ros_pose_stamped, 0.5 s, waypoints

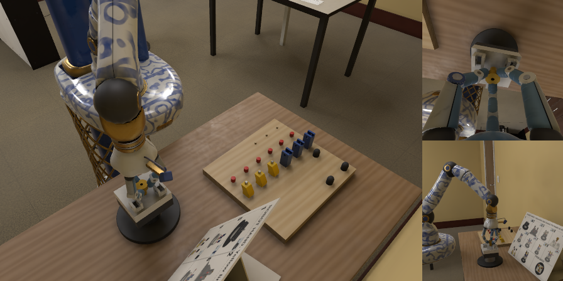R 443 -163 136, -7 3 -100, -34 -94 0, 19, tips 0 -16 146, 15 8 145, -16 10 146. Base. Camera 873 -322 704, -54 45 -71, 66 75 -2
pose: {position: {x: 0.4429, y: -0.1628, z: 0.1361}, orientation: {x: -0.984, y: 0.174, z: 0.039, w: 0.008}}
gripper: {position: 0.0193}
thumb: {thumb_x: 0.0000, thumb_y: -0.0164, thumb_z: 0.1458}
index: {index_x: 0.0154, index_y: 0.0080, index_z: 0.1454}
middle: {middle_x: -0.0164, middle_y: 0.0099, middle_z: 0.1457}
base: {forward: 0.0000, left: 0.0000, turn_left: 0.000}

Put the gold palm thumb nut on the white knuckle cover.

pose: {position: {x: 0.4406, y: -0.1634, z: 0.1362}, orientation: {x: -0.715, y: 0.698, z: 0.036, w: 0.016}}
gripper: {position: 0.0051}
thumb: {thumb_x: -0.0010, thumb_y: 0.0089, thumb_z: 0.1303}
index: {index_x: -0.0164, index_y: -0.0052, index_z: 0.1243}
middle: {middle_x: 0.0161, middle_y: -0.0114, middle_z: 0.1179}
base: {forward: 0.0001, left: -0.0004, turn_left: 0.000}
